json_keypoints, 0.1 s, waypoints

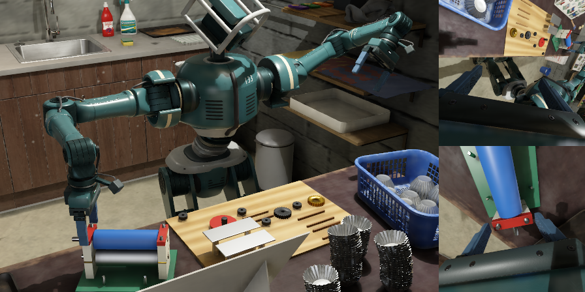R 419 -538 137, -1 -1 -100, 89 -45 -1, 85. L 264 419 346, 10 -61 -79, -2 -79 61, 110. Base. Camera 1522 -715 851, -82 39 -42, 43 90 0
{"right": {"points": [420.2, -537.6, 257.1, 371.9, -514.6, 137.5, 466.0, -562.1, 136.7]}, "left": {"points": [252.3, 492.6, 440.3, 262.7, 368.0, 385.6, 265.5, 470.8, 306.2]}, "base": [0.0, 0.0, 0.000]}

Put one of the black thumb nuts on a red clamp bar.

{"right": {"points": [420.7, -490.3, 295.4, 369.7, -472.8, 175.9, 468.8, -508.7, 174.8]}, "left": {"points": [253.6, 492.6, 440.2, 262.9, 368.0, 385.2, 266.5, 471.1, 306.1]}, "base": [0.1, 0.1, -0.001]}
